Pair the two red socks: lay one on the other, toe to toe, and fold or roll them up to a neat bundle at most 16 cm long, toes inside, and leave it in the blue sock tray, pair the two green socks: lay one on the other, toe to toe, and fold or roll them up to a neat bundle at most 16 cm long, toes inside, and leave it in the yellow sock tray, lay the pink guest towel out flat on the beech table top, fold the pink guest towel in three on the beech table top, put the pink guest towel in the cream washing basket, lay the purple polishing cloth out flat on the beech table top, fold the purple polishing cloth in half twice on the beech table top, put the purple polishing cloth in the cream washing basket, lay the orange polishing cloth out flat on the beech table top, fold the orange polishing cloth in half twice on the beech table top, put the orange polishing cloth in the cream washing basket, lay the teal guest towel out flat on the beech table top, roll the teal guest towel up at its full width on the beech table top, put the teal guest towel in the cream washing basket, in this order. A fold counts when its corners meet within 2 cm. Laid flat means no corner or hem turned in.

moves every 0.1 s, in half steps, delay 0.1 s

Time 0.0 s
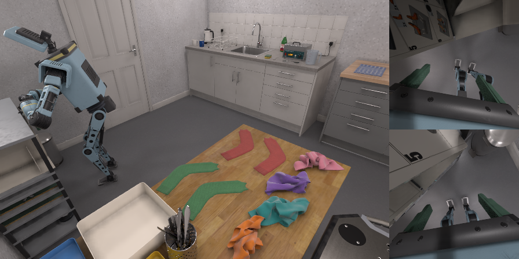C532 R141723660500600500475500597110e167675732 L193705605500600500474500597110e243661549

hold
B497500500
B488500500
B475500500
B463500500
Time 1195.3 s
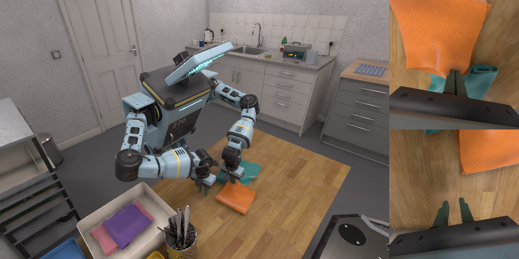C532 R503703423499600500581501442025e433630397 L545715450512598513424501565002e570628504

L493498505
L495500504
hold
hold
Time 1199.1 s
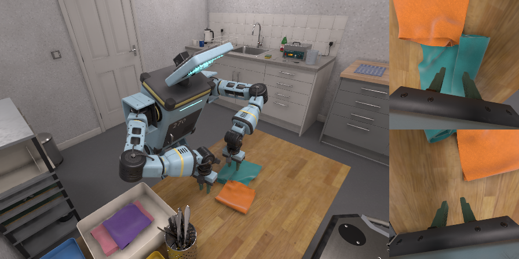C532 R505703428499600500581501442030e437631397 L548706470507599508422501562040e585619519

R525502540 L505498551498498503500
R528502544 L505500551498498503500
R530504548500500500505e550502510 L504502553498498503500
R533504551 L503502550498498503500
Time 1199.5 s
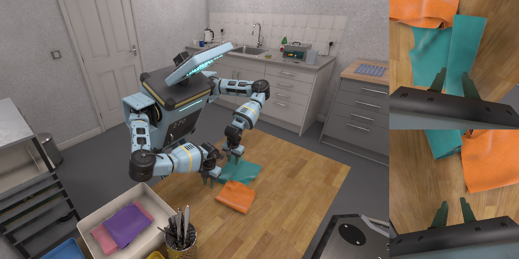C532 R510704436499600500581501442030e445633399 L549706479506600506421500561037e590617528

R534504552 L504504549498498503500
R535504551 L504506549498498503500
R536504549 L505506547496498502504
R534504550 L505506542e514496536
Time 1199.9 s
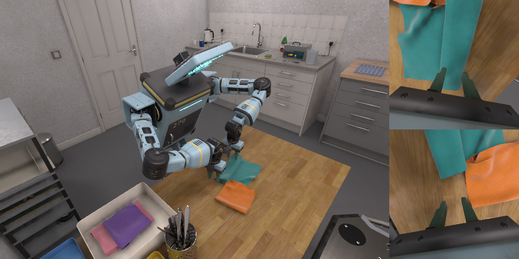C532 R518705448499600500581501442035e457634402 L549707491503600504420500560037e595617537

R533504547501500498505 L506506538499498502500
R530504545 L504504533498498503500
R527502541e543500525 L504506533498498503500
R526502538 L505506528496498502500
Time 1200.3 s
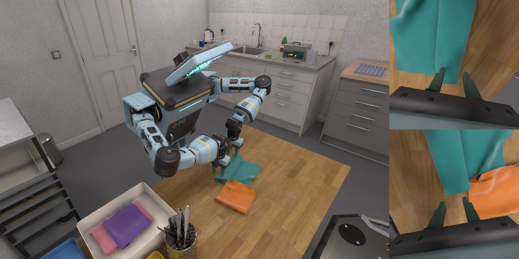C532 R524705457500600500581500442040e468636407 L550708498501600502419500559041e598617545

R525502533 L503504523496498502500
R521506528 L501504514499498502503
R519502520
R512500511 L500500500500500500497
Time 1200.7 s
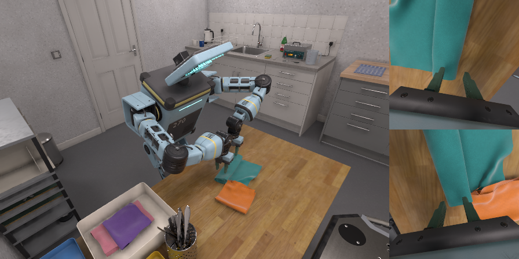C532 R530706465500600500581500442040e475637412 L551709503499600500418499558044e599618551

hold
hold
hold
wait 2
R497530512498500496505 L503516488498500496504
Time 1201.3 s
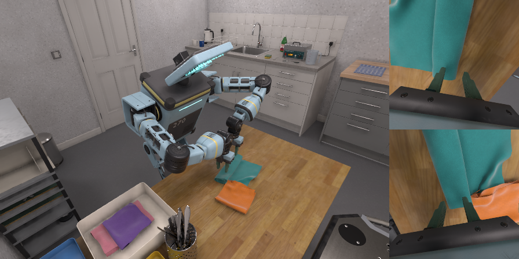C532 R531706466500600500581500442040e477637413 L551709503500600500418499558041e599618551

R496556523494500494510 L505532480495500493509
R494554522493500492500 L500536488494500490500
R496534511491500488500 L495530501493500489500
R494528506486500480500 L493532505486500480500
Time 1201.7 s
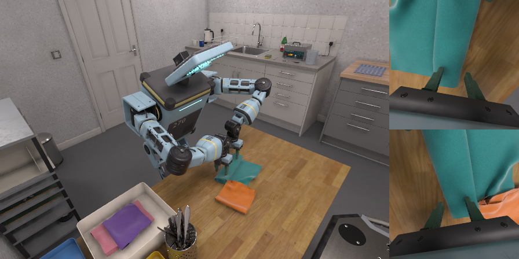C532 R531714469504600497581495442050e478642415 L552714501504600498418505558050e599621547

R496526502481498473496 L496532502481500473496
R499518502484498475500 L497522501482500476500e493544484
R499508502488500481500 L497510501485500482500e497544498
R496504502491500488496e505502503 L498506503491500488496
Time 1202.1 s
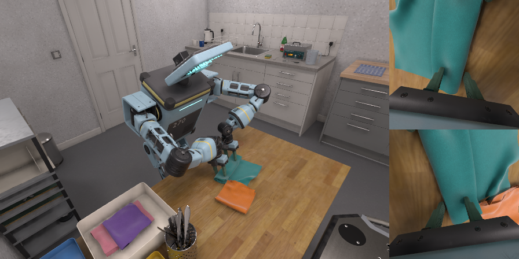C532 R530720470522596485579473444046e478645416 L551720501522596485421527556046e597629543

R496504502493500492500 L497506505493500492500
R500502500495500493496 L499504502497500494496
R501504498496500495500 L500504500499500495500
R504504498497500498496 L503504499499500497496
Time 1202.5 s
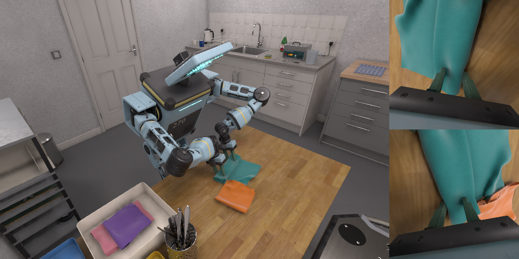C532 R529720470528594480576465446038e478646416 L550721501528594480423534554039e597634542

R505504496498500499500 L505504499498500499500
R505502496500500500496 L505502499500500500496
R507502495499500497500 L505502499501500498500
R506500494498500496496 L505502499499500497496
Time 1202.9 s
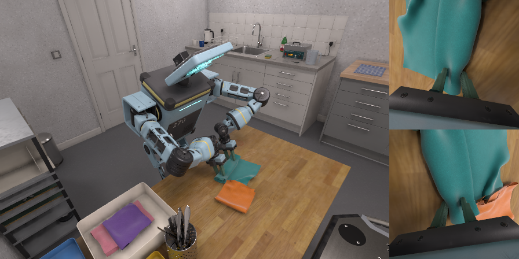C532 R530720470530593479576463446031e479646417 L551720501530593479424537554032e596634542

R503500495496500495500 L505502499496500495500
R505500496496500495496 L505502499498500496496
R505500496 L506502497499500497500
R502500497500502500496 L504504498501500498496
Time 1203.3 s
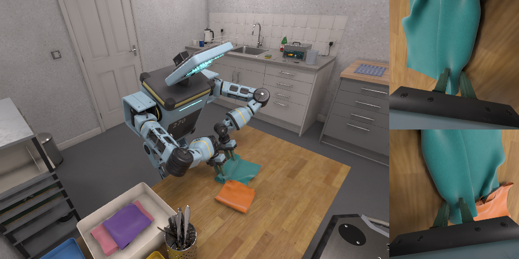C532 R531720469533592477575460447025e479646417 L552720501532592477425540553026e596635542

L503504499
R501502498500500500496 L502504501502500501496
hold
R502502497500500500496 L503504499502500501496
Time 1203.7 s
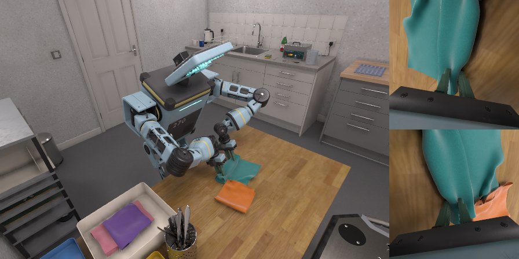C532 R531719469533591477575460447019e479646417 L552720500533591476426541553021e596635541

hold
R502502497500500500496 L503504499502500501496
hold
L503506499502500501496
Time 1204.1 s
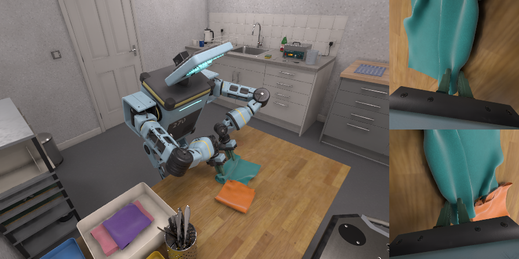C532 R531719469533591477575459447015e479646417 L552720500533591476426541553017e596635541

hold
R502504497499502502496 L502506501502500501496
hold
hold
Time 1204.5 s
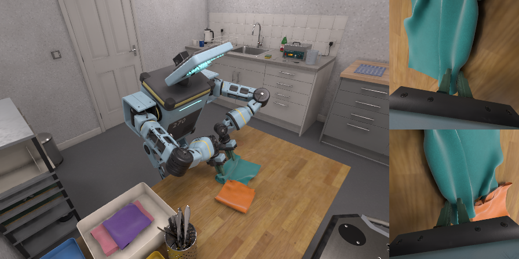C532 R531719469533591476574459447015e479646417 L552720500533591476426541553016e596634541

R501502498500500500500
hold
R500504496
R500504496500500500506
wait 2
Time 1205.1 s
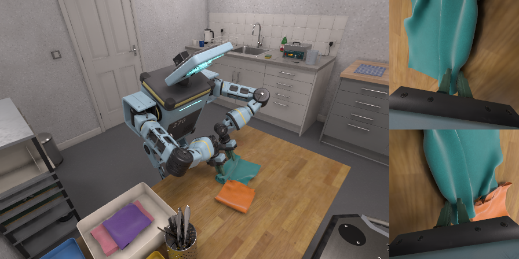C532 R531719469533591477574459447014e479646417 L552720500533591476426541553016e596634541

hold
hold
R501494498503500506500 L502496501506500506500
R502486497507500511500 L503486499509500512500
R503478495510502515500 L504480498512500516506
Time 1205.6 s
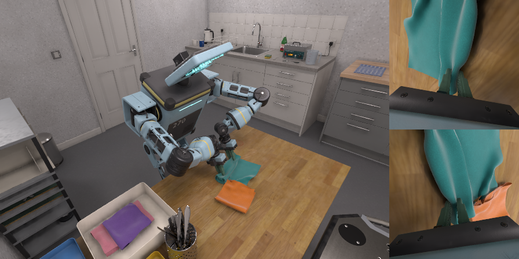C532 R531718469531592478575462447014e479645416 L552719500531592478425538554015e596634542

R505472496512502519506 L506476497515498518500
R507470495517500523500 L507474495518500522506
R510474494519500527500 L508474493519500527500
R512478491519500527500e504478500 L511478493520500530500
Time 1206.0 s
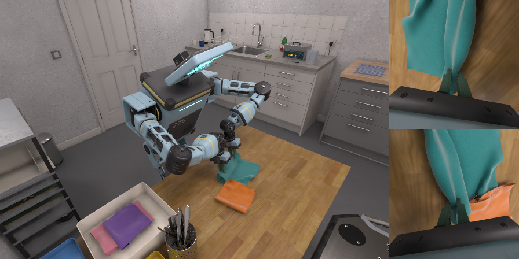C532 R532713468519597486579476444013e478641415 L553714499520597487421524556014e598626546

R513480489521500528500 L515480490520500530500
R516482488521500531500 L518484489521500531500
R517488487521500531500 L519488488521500531500
R520490486521500531500 L520492486521500531500
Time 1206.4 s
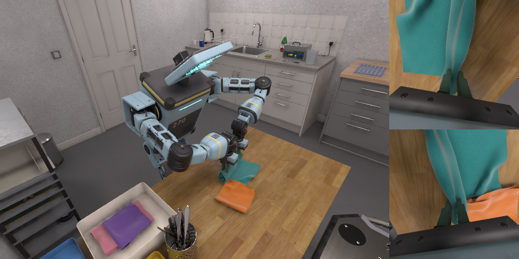C532 R535709466498600501581503442013e480638416 L556710497498600502418497558014e600621551

R521494484521500531500 L520496486521500531500
R520498486520500530500 L520500486522500529500
R519500488519502527500 L518502489521500528500e494520478
R511500493513502517500 L511500493512500519500
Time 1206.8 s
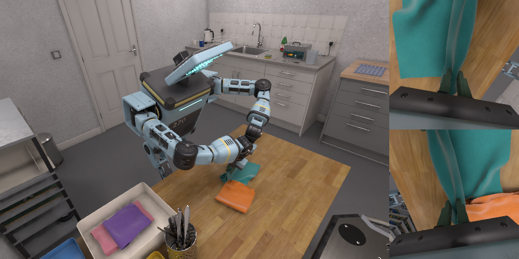C532 R540707462473594519577533445013e485641421 L561709494473594520423467554014e599624550

R504500498504500505500 L504500498
hold
hold
R501500498
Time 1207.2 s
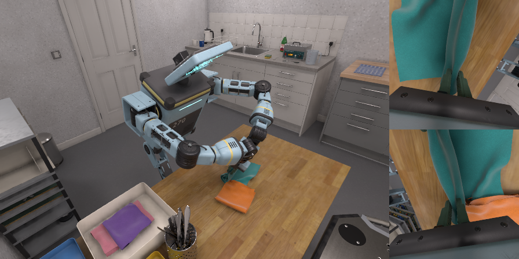C532 R541707462468592522575539446013e488642424 L562709493468592523425461553014e599626548

L502500501502500501500
R504496498501500503500 L506494497502500504500
R504492498502500504500 L509486492506500506500
R507492495502500504500 L516484488507500508500
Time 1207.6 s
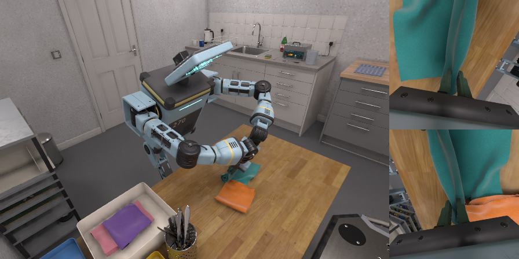C532 R542706461467592523574540447013e488642424 L563708493466591524425459552014e599626548

R508494493502500504500 L521486484507500508500
R511494493503500506500 L523490483507500508500
R512496491505500507500 L523496483507500511500
R514500492505500507500 L524504482507500511500
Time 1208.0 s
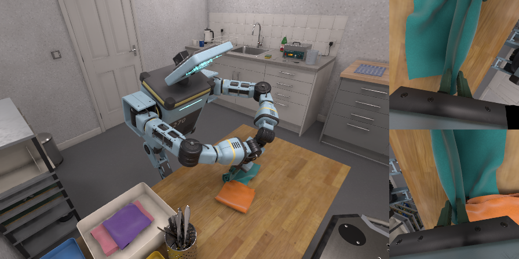C532 R544705460464590525573544448013e490642426 L567705490461587528428451550014e598627545

R515504490 L524512482507500511500
R516508488502500504500 L523516483507500511500
R516508488 L520516486508500509500
R511504493 L512510491
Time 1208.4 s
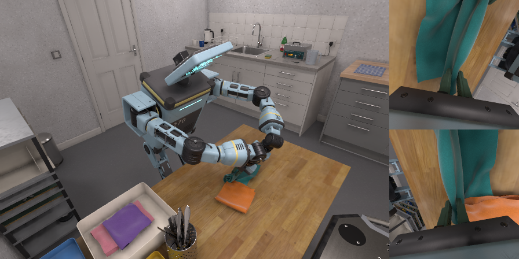C532 R547706457461588528571548449013e493642431 L572708486453582533433443547014e596631539

R505500496500500500500 L504504498501500503500
R500500500
L500500500500500500500
hold
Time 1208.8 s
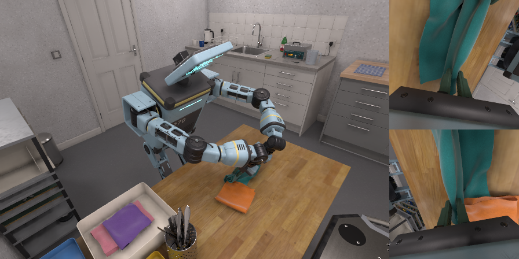C532 R548706457460587528571548449013e495643433 L573709485451580534434441546014e594634537

L500500500
hold
R505502496 L506504497502500504500
R515508490501500503500 L519512488505500507500
